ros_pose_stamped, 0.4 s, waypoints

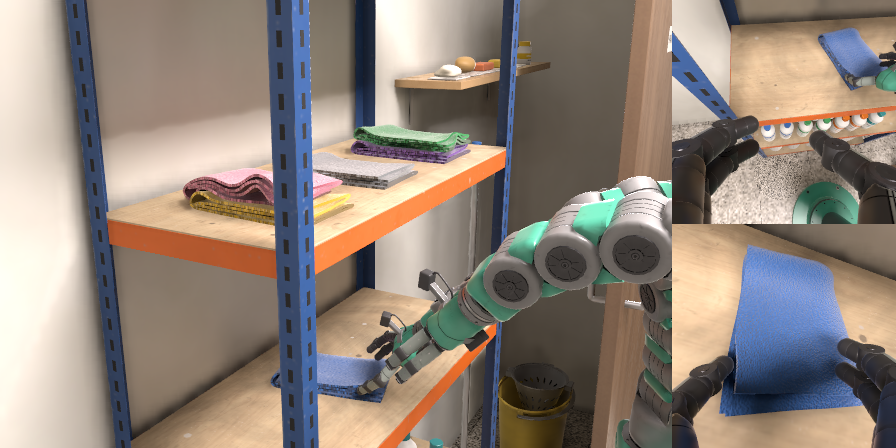R 628 -77 991, 74 -13 -66, 6 -96 26, 91, tips 0 -54 145, 12 54 147, -12 54 146. L 467 238 1189, 62 -24 -75, -36 -93 0, 44, tips 0 31 145, 12 -30 147, -12 -30 147. Camera 246 1157 1671, 33 -90 -28, -94 -34 -1
right_pose: {position: {x: 0.6281, y: -0.0774, z: 0.9907}, orientation: {x: 0.907, y: 0.080, z: 0.400, w: 0.108}}
right_gripper: {position: 0.0910}
right_thumb: {thumb_x: 0.0000, thumb_y: -0.0541, thumb_z: 0.1454}
right_index: {index_x: 0.0115, index_y: 0.0544, index_z: 0.1466}
right_middle: {middle_x: -0.0115, middle_y: 0.0536, middle_z: 0.1463}
left_pose: {position: {x: 0.4672, y: 0.2384, z: 1.1886}, orientation: {x: 0.919, y: -0.169, z: 0.351, w: 0.065}}
left_gripper: {position: 0.0440}
left_thumb: {thumb_x: 0.0000, thumb_y: 0.0312, thumb_z: 0.1455}
left_index: {index_x: 0.0115, index_y: -0.0300, index_z: 0.1465}
left_middle: {middle_x: -0.0115, middle_y: -0.0298, middle_z: 0.1467}

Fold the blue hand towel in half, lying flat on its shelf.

right_pose: {position: {x: 0.6283, y: -0.0776, z: 1.0013}, orientation: {x: 0.907, y: 0.080, z: 0.400, w: 0.108}}
right_gripper: {position: 0.0805}
right_thumb: {thumb_x: 0.0000, thumb_y: -0.0510, thumb_z: 0.1454}
right_index: {index_x: 0.0115, index_y: 0.0468, index_z: 0.1465}
right_middle: {middle_x: -0.0115, middle_y: 0.0443, middle_z: 0.1462}
left_gripper: {position: 0.0444}
left_thumb: {thumb_x: 0.0000, thumb_y: 0.0315, thumb_z: 0.1455}
left_index: {index_x: 0.0115, index_y: -0.0304, index_z: 0.1465}
left_middle: {middle_x: -0.0115, middle_y: -0.0295, middle_z: 0.1469}
